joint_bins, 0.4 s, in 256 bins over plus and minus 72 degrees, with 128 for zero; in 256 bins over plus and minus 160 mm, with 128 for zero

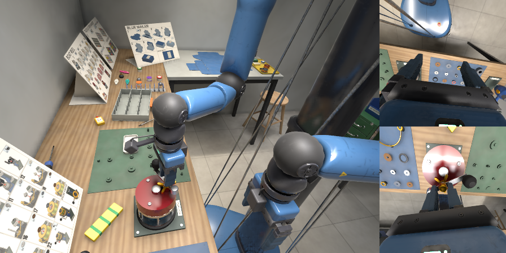R joints -43 3 104 0 -107 -151, 350 33 177, 0 0 -100, 24 -97 0, 26. L joints -10 -47 141 0 -94 10, 159 202 192, 0 0 -100, 0 100 0, 94. Torso joints 845. Base. Camera 407 399 645, -22 -76 -61, -97 21 9

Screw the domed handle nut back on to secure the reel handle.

128 128 126 128 130 110 70 128 128 128 128 128 128 255 128 128 128 128
